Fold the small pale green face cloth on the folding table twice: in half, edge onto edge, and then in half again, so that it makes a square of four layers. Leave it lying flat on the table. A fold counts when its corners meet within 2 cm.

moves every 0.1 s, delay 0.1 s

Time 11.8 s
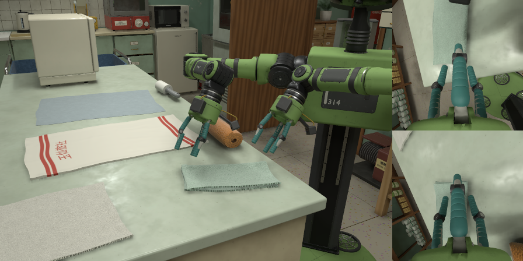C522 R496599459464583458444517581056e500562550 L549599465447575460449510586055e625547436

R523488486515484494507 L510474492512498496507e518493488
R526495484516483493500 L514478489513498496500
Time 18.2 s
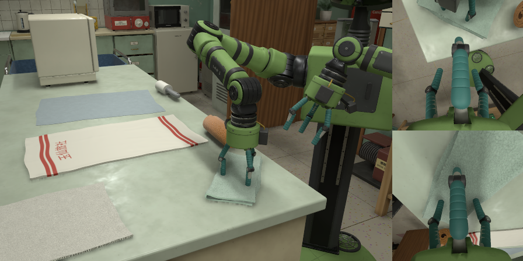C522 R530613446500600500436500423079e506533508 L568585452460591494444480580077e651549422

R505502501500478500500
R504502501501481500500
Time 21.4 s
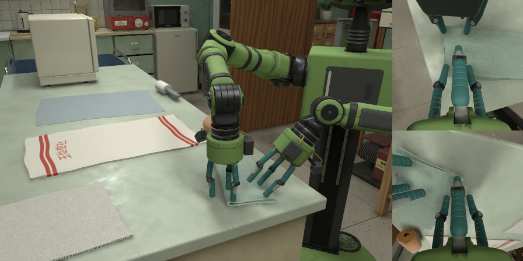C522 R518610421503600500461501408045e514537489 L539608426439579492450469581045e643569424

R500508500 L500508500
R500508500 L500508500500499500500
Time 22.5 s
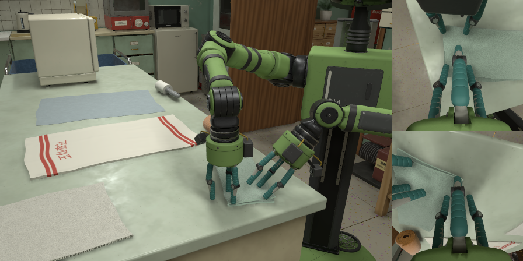C522 R518611421504600500461501408046e514538489 L539609426439579492450469581045e643570424

R503505500500500500490 L500505500500499500490
R503504500500500500490 L500505500500500500490
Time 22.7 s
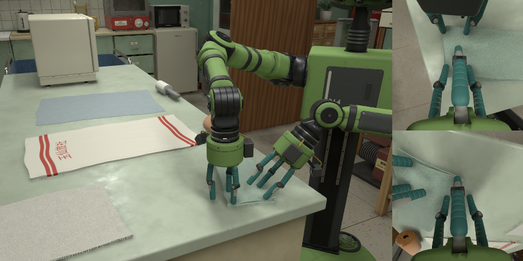C522 R518612421504600500461501408044e514538489 L539609426439579492450469581041e643570424

R503503500500500500490 L501504500500500500490
R503504500500500500490 L501504499500500500490
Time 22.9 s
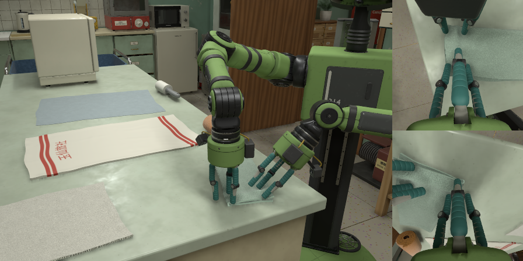C522 R518612421504600500461501408035e514538489 L539610426439578492449469580035e643570424

R503504500500500500490 L501504499500500500490
R503504500500500500490 L501504499500500499490
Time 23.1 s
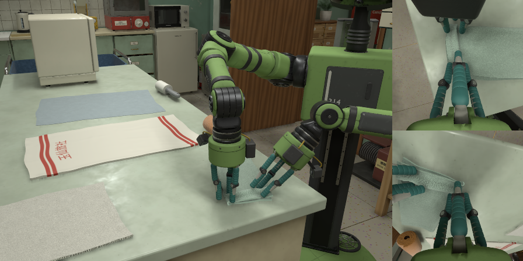C522 R519612421504600500461501408025e514538489 L539610426438578492450469581025e644571424

R503504500500500500492 L501504499500500499492
R503504500501500500492 L501504500500500499492
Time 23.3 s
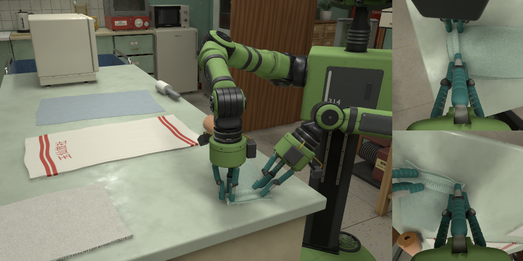C522 R519612421504600500461501408015e514538489 L540610426438578492449469581015e644571424

R501504500501500500494 L500503499500500500495
R501504500501500500495 L500503500500500500495
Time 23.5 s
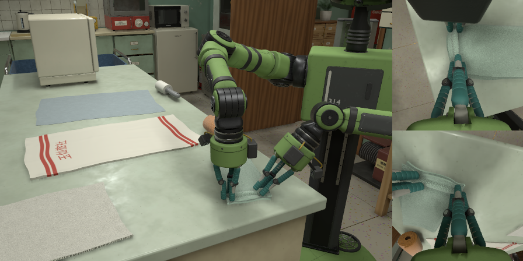C522 R520612421504600500461501408010e514538489 L540611426439579491449469581010e644571424

R500504500500500500500
hold
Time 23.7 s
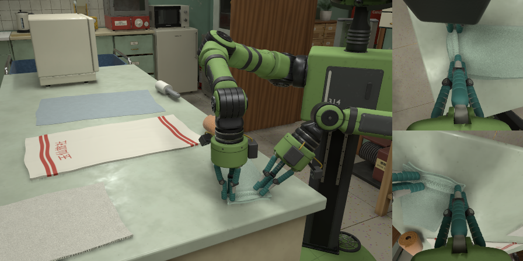C522 R520612421504600500461501408009e514538489 L540611426438578491449469581009e644571424

hold
R499492504499500500500 L500491503498500499500
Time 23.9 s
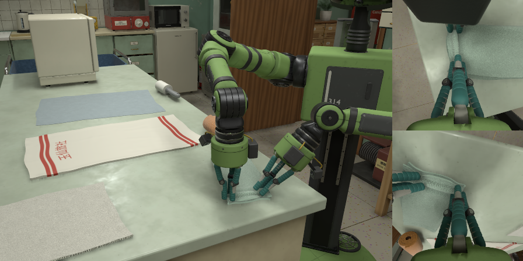C522 R520612421504600500461501408009e514538489 L540611426438578491449469581009e644571424

R498480509496500500500 L499479508496501499500
R497469519493500499500 L497468518493501498500
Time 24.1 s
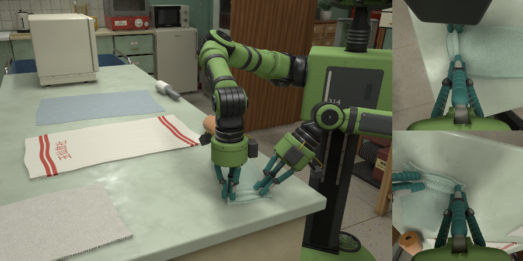C522 R520612421504600500461501408009e514538489 L540610426438578491449469581008e644571424

R495463528489500498500 L496462528490500498500
R495467537487500498500 L495466538487500498500
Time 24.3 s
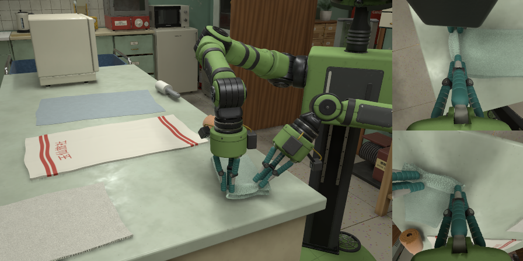C522 R520606425504600495461497408009e512535494 L539605429439579488450473582008e643568424

R494474543487500498500 L494474543486500498500
R494485546487500498500 L494486546486500498500
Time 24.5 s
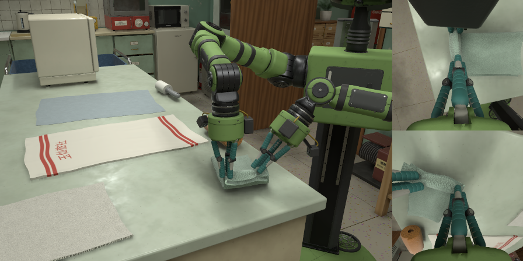C522 R519602429505599489461492408009e508533504 L539600434440578484449478583008e640563425

R494495548487500498500 L494495547486500498500
R494508548488500498500 L494507547488500499500
